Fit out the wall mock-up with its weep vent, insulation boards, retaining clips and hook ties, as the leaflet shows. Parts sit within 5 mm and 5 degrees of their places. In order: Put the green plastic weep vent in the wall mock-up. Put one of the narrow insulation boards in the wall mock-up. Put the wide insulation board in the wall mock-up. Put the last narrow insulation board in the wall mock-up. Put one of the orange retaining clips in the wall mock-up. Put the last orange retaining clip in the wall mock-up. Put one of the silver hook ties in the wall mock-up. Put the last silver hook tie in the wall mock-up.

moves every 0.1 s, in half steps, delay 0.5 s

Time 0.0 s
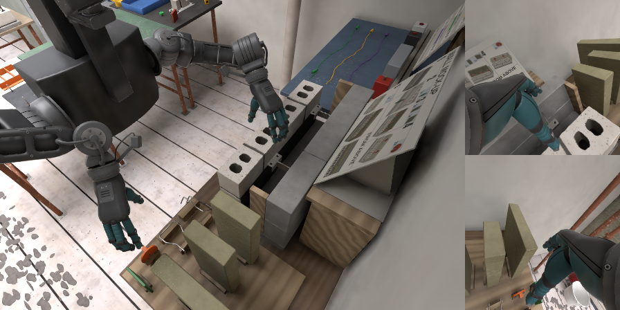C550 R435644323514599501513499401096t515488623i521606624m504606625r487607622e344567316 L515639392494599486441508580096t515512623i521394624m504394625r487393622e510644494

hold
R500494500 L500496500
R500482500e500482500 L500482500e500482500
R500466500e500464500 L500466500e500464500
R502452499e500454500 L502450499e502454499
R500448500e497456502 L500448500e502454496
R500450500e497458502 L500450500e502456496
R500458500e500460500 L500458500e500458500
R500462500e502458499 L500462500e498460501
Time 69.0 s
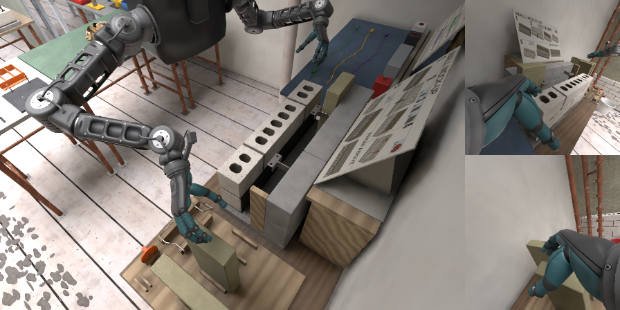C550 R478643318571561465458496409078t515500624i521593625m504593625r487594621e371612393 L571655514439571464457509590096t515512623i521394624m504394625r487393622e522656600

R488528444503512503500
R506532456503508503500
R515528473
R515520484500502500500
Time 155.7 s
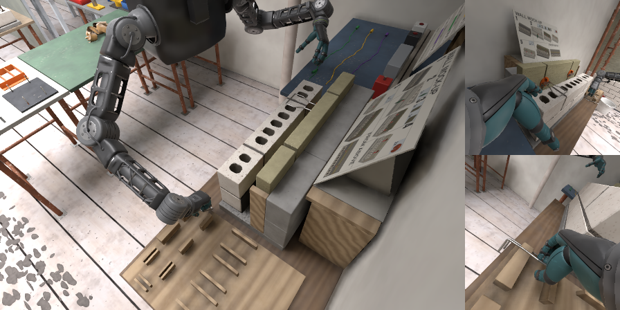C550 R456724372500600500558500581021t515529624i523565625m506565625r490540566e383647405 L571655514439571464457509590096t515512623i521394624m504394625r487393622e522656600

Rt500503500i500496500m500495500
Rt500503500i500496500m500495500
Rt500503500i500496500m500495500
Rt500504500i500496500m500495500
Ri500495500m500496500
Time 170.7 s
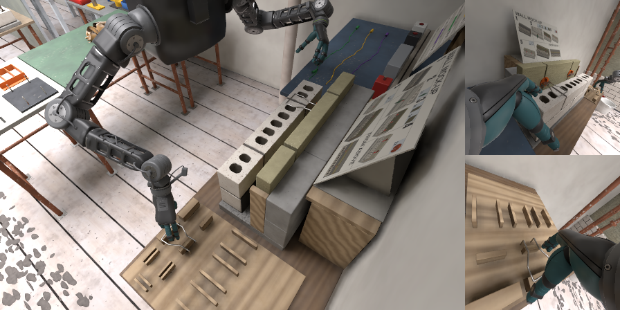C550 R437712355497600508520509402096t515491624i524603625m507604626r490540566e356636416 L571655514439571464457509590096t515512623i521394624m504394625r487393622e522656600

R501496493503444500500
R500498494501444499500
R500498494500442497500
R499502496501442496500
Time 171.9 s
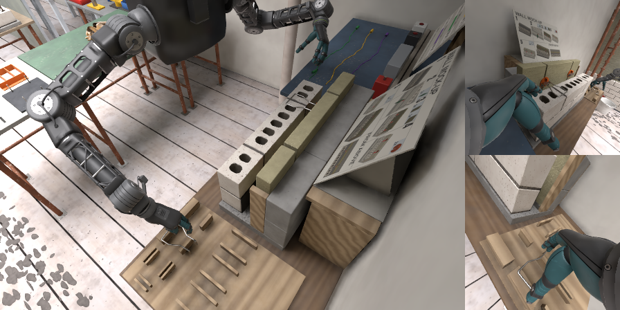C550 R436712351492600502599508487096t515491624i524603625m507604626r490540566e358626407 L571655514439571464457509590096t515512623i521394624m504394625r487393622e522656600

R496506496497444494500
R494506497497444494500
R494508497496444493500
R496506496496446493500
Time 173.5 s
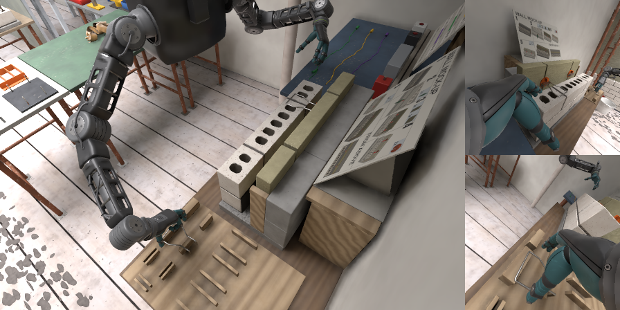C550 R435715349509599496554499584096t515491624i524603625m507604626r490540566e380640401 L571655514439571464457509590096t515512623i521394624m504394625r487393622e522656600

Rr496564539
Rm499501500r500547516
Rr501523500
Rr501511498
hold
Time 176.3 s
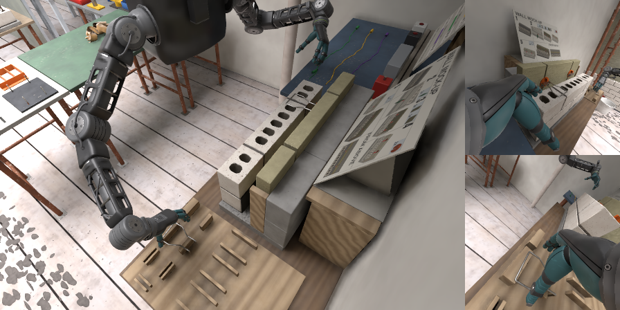C550 R434715348509599496555499584096t515488623i521605624m504606625r488607621e379640401 L571655514439571464457509590096t515512623i521394624m504394625r487393622e522656600

R501518499
R501508499t500498500
hold
Rt501500500
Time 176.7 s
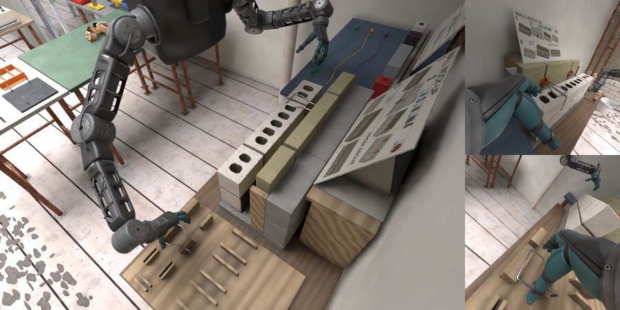C550 R435720348511599497553497585096t514492624i521602625m504603625r488602622e384642400 L571655514439571464457509590096t515512623i521394624m504394625r487393622e522656600

hold
Rt500505500i500495500m500495500r500495500
Rt500505500
Rt500505500i500496500m500495500r500495500
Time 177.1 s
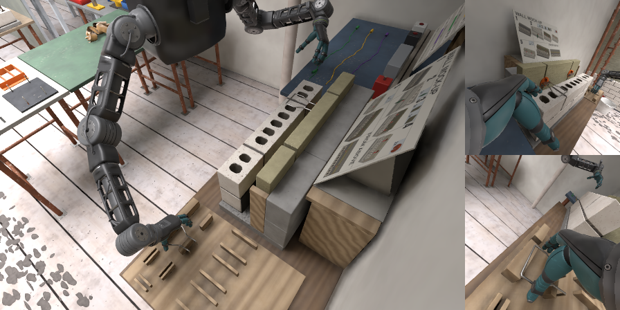C550 R436724348511599497553497585094t515492624i521601625m504601625r488602621e387644400 L571655514439571464457509590096t515512623i521394624m504394625r487393622e522656600

Rt500505500i500496500m500495500r500496500
Rt500505500i500497500m500498500
Rt500511501i500494501m500496500
Rt500518501i500490501m500494500r500494500
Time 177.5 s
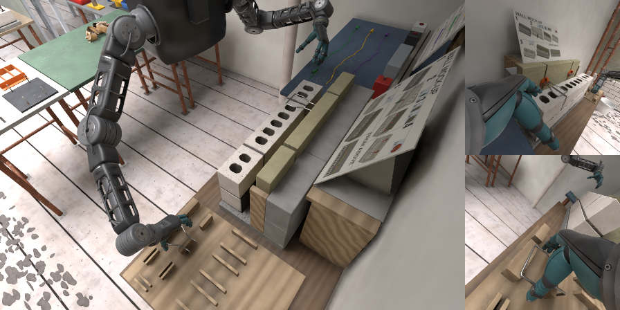C550 R436724348511599497553497585091t515493624i521600626m504600625r488600621e387644400 L571655514439571464457509590096t515512623i521394624m504394625r487393622e522656600

Ri500489500
Rt501515500i500487500m500495500r500495500
hold
R500500500t501515500
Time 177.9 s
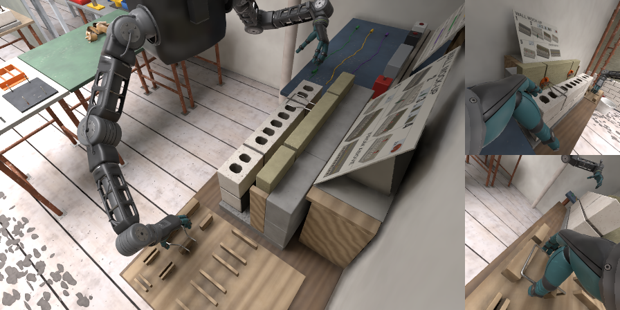C550 R436724348511599497553497585078t515500624i521594626m504594625r488594621e387644400 L571655514439571464457509590096t515512623i521394624m504394625r487393622e522656600

Rm500497500
hold
R500498500
R500484500
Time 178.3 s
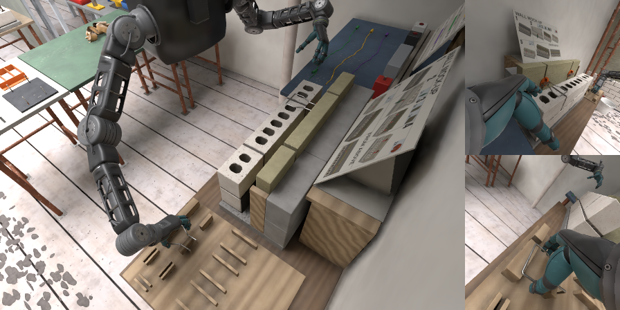C550 R436724348511599497553497585072t515504625i521593625m504591625r488589621e387644400 L571655514439571464457509590096t515512623i521394624m504394625r487393622e522656600

R500464500
R501438501
R506420506499500499500
R514412517e448462499
R526408525497502497500
R535406533496502496500
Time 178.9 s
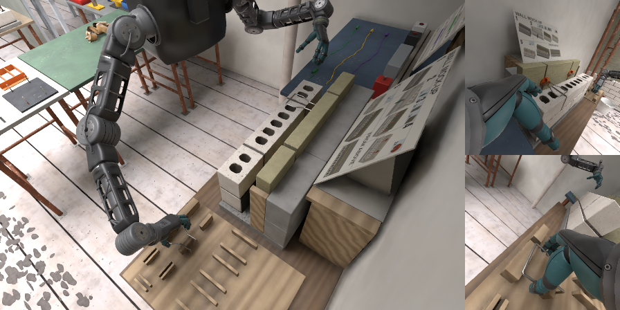C550 R436721348511599497553497585072t515504625i521593625m504590625r488588621e385643400 L571655514439571464457509590096t515512623i521394624m504394625r487393622e522656600

R542404537494504494500
R545406540496504496500
R545404540497504494500t502515500i499488501
R546408542497502494500
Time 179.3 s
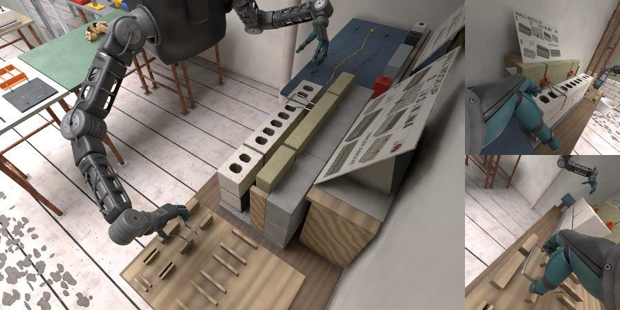C550 R439703351511599495554498584072t515504625i521593625m504590625r488588621e374636400 L571655514439571464457509590096t515512623i521394624m504394625r487393622e522656600

R549412544496502496500
R553422549496504496500
R557432553
R560446558501504499500
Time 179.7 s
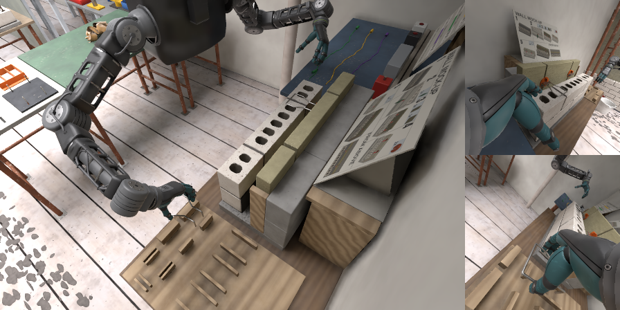C550 R447686358513599491556500583072t515504625i521593625m504590625r488588621e368630401 L571655514439571464457509590096t515512623i521394624m504394625r487393622e522656600

R566458564
R571472571504502501500
R575482575506502503500e551528485
R581488578506504503500
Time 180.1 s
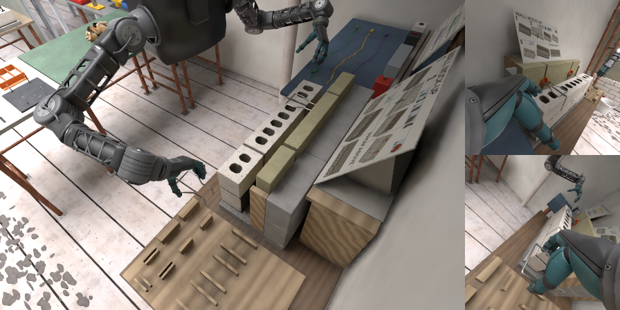C550 R459666369516598487558501582072t516504625i521593625m504590625r488588621e366625400 L571655514439571464457509590096t515512623i521394624m504394625r487393622e522656600

R581492578506504503500
R579494576506502503500
R578496572506502503500
R576504554
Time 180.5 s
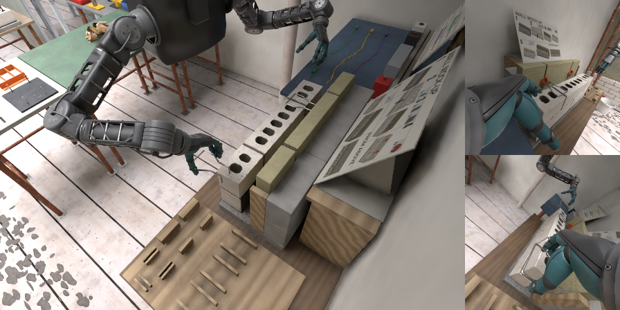C550 R472660382515598489559500581072t516504625i521593625m504590625r488588621e371628398 L571655514439571464457509590096t515512623i521394624m504394625r487393622e522656600

R570512534503502500500
R564518512
R558522498t500515500i499487501m501497500
R544520492500500500500
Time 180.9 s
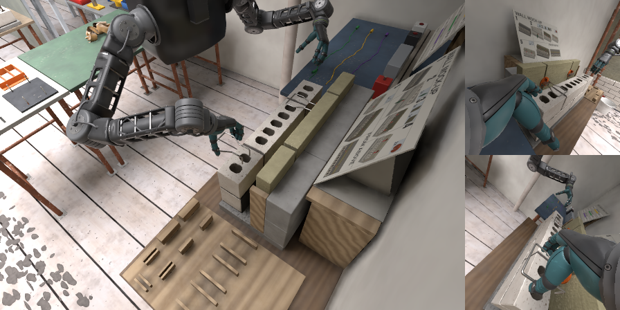C550 R490658400511599493561499579072t516504625i521593625m504590625r488588621e389637395 L571655514439571464457508590096t515512623i521394624m504394625r487393622e522656600

R525514494
R511506497
hold
hold
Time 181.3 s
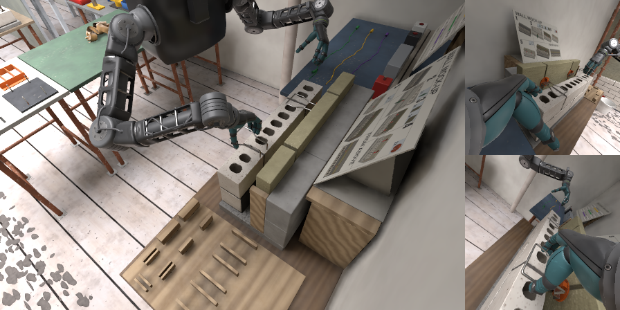C550 R504662404511599494562498579072t516504625i521593625m504590625r488588621e403641395 L571655514439571464457509590096t515512623i521394624m504394625r487393622e522656600

hold
R501502499
R506504497
R508506497503500500500
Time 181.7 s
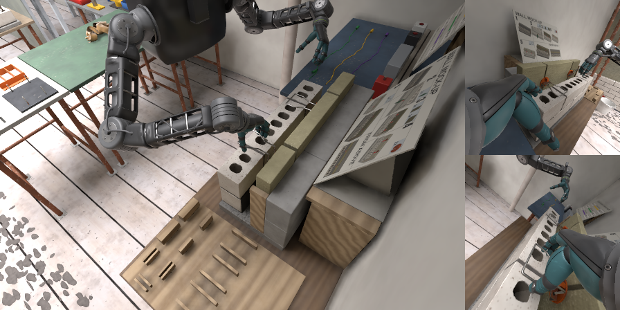C550 R508664403511599494562498578072t516504625i521593625m504590626r488588621e406642395 L571655514439571464457509590096t515512623i521394624m504394625r487393622e522656600

R508506497
R508506497
R508506497
R507508498
R504510499
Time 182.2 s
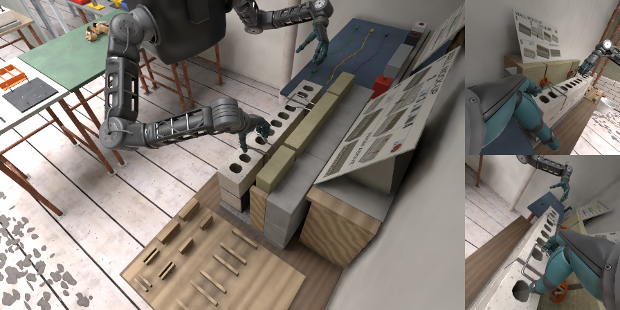C550 R508664403511599494562498578072t516504625i521593625m504590626r488588621e407642395 L571655514439571464457509590096t515512623i521394624m504394625r487393622e522656600

R500512500501500501500
R500512500
R500510500
R500510500
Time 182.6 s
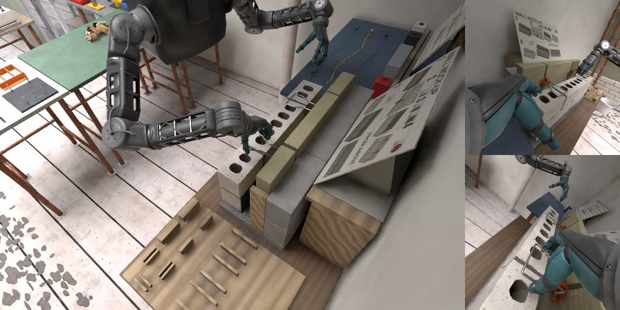C550 R510666402511599495562497578072t516504625i521593625m504590626r488588621e408643396 L571655514439571464457509590096t515512623i521394624m504394625r487393622e522656600

R499512501
R500514500501500501500
R500512500
R500510500503500503500
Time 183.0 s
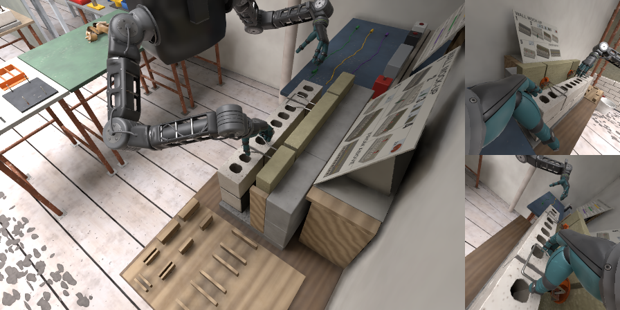C550 R510669402510599496562497578072t516504625i521593625m504590626r488588621e409644396 L571655514439571464457509590096t515512623i521394624m504394625r487393622e522656600

R500510500
R500512500501500501500
R500510500
R500500500
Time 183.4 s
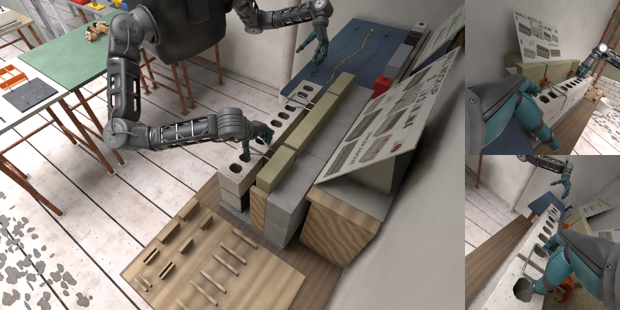C550 R510671402509599497562497578072t516504625i521593625m504590626r488588621e408644396 L571655514439571464457509590096t515512623i521394624m504394625r487393622e522656600

hold
hold
hold
hold
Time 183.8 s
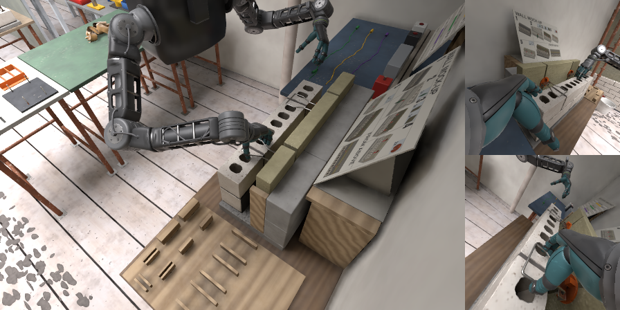C550 R510673402509600498562496578072t516504625i521593626m504590625r488588621e409645397 L571655514439571464457509590096t515512623i521394624m504394625r487393622e522656600

hold
Rt500513500i499489501
Rt500505500i500495500m500499500
Rt500499500i500501500m500501500r500501500
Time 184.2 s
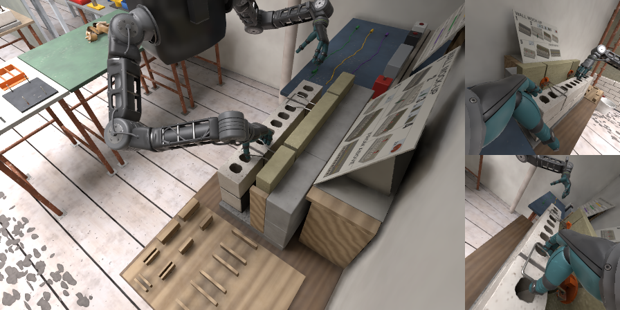C550 R510673402508600498562496578072t516504625i521593626m504590625r488588621e409645397 L571655514439571464457509590096t515512623i521394624m504394625r487393622e522656600

Rt500498500i500503500m500503500r500503500
Rt500496500i500505500m500505500r500505500
Rt500491500i500507500m500512500r500513500
Ri500505500m500512500r500511500
Rm500510499
R500498500m500501499
R500486500m500498500
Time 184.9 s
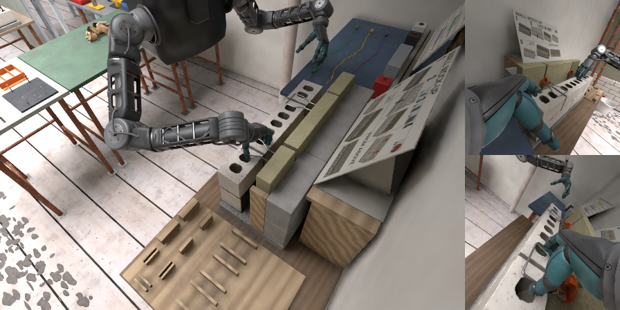C550 R510673402508600498562496578076t515502625i521595625m504591625r488589621e409645397 L571655514439571464457509590096t515512623i521394624m504394625r487393622e522656600

R497470500m500497501
R487452502497500497500
R476438505494500494500m500499500
R458436506490500487500
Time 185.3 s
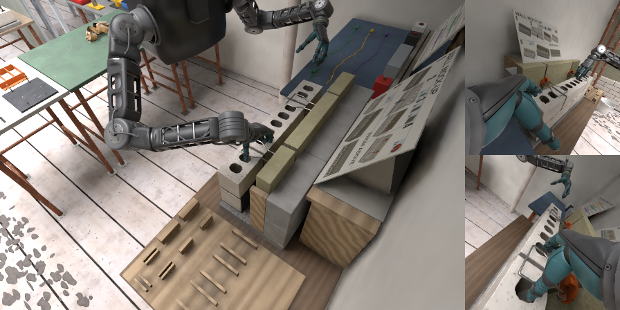C550 R510673402508600498562497578095t515493625i521602625m504605625r488601622e409645397 L571655514439571464457509590096t515512623i521394624m504394625r487393622e522656600

R442442508486500480500
R425452511481500476500t500499500
R417456511480500472500
R415460510480498472500
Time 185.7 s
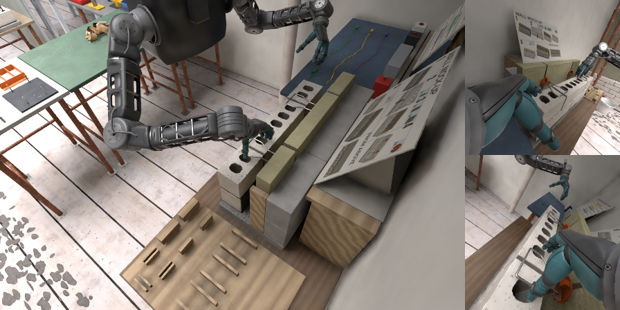C550 R509665402510599496562497578094t515493625i521602625m504602626r488601622e407642395 L571655514439571464457509590096t515512623i521394624m504394625r487393622e522656600

R418462510480498472500
R435470510483500478500
R456480508488500486500e416412521
R472486503493500490500e441430518
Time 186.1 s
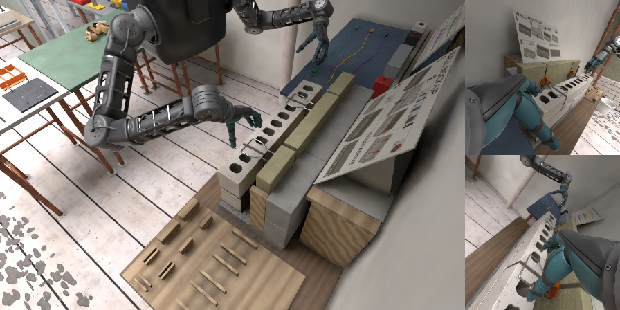C550 R499654404522597487562497578094t515493624i521602625m504601625r488601622e393639395 L571655514439571464457509590096t515512623i521394624m504394625r487393622e522656600

R476486502493500490500e452454523
R476488507493498490500e462494530
R475488506494498492500e471524536
R473488502494500492500e477552544
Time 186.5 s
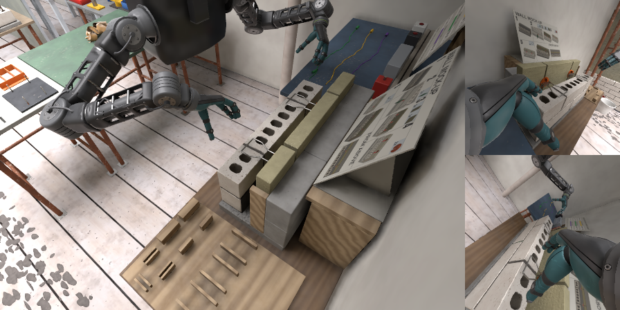C550 R483646405540588473561497579095t515492624i521602625m504601625r488601622e365626401 L571655514439570464457509590096t515512623i521394624m504394625r487393622e522656599

R473488499493500493500
R482492499494500494500
hold
R500500497
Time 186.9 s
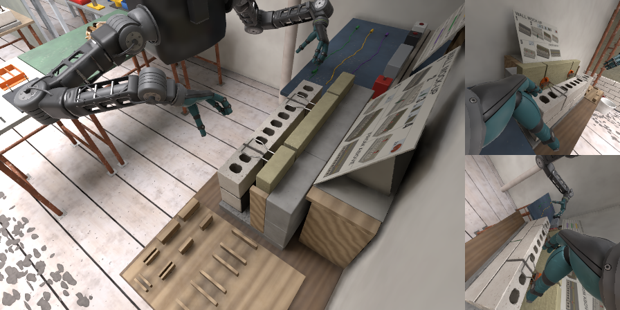C550 R477643406547582468560497580094t515492624i521602625m504601625r488601622e354618408 L571655514439571464457509590096t515512623i521394624m504394625r487393622e522656600

hold
hold
hold
hold
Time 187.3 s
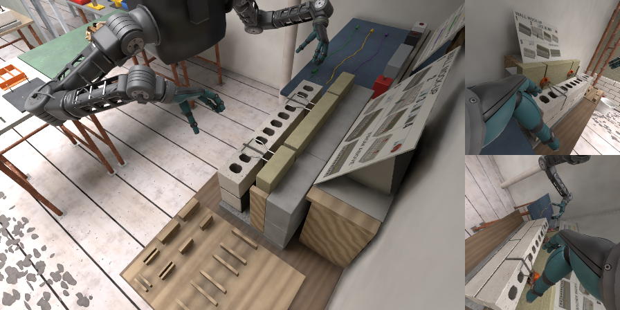C550 R473640406551579465560497580094t515492624i521602625m504601625r488601622e351626414 L571655514439571464457509590096t515512623i521394624m504394625r487393622e522656600

hold
hold
hold
hold
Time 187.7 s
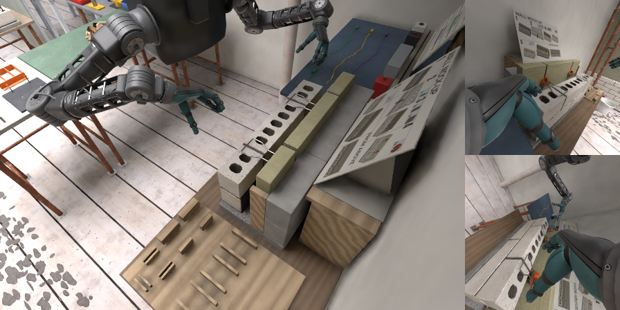C550 R472640406551578465560497580094t515492624i521602625m504601625r488601622e351626415 L571655514439571464457509590096t515512623i521394624m504394625r487393622e522656600

hold
hold
hold
hold
